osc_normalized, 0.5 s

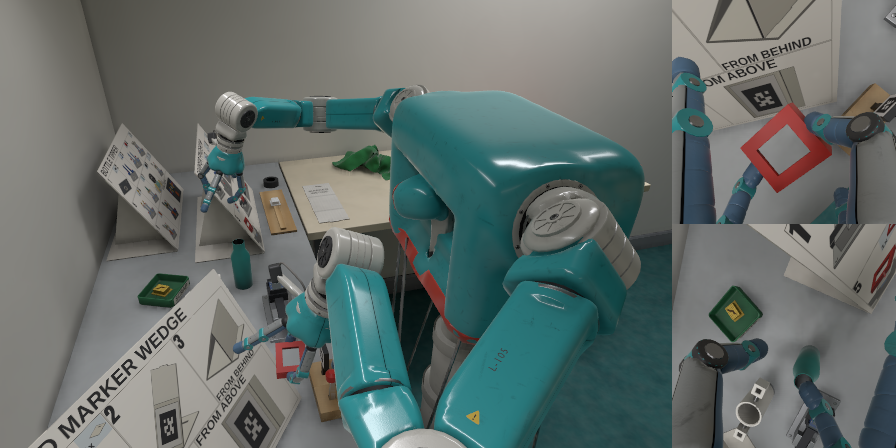R 488 -364 235, 30 -9 -95, -90 31 -31, 40, tips 0 -26 123, 96 0 108, 0 27 123, -96 0 108. L 365 147 193, 39 -16 -91, -5 -99 15, 47, tips 0 30 122, 83 0 119, 0 -30 122, -75 0 122. Base. Camera 381 659 716, -15 -86 -50, -98 18 -1

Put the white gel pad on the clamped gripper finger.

[-0.173, -0.689, 0.021, -0.098, 0.087, 0.161, 0.36, 0.000, 0.000, 0.000, 0.000, 0.000, 0.000, 0.000, 0.000, 0.000, 0.000, 0.000, 0.000, 0.000, 0.000, 0.000, 0.000, 0.000, 0.000, 0.50, 0.000, 0.000, 0.000, 0.000, 0.000, 0.000, 0.000, 0.000, 0.000, 0.000, 0.000, 0.000, 0.000, 0.000, 0.000]
